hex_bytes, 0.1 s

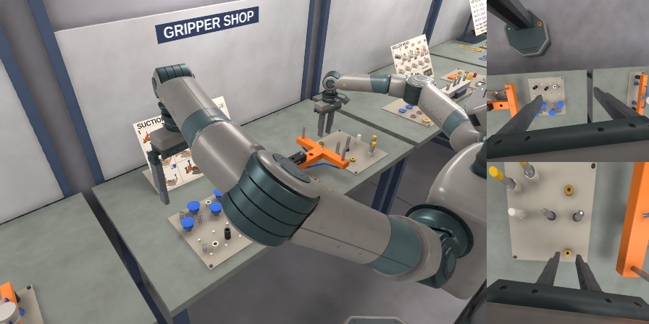R 374 814 1339, 0 100 0, -84 0 -54, 40. L -140 511 605, 0 100 0, -73 0 -69, 128. Base. Camera 887, -1 59 81, 100 2 0

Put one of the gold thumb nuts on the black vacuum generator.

8007F68057F58157EAB03800800800800800800000800800800
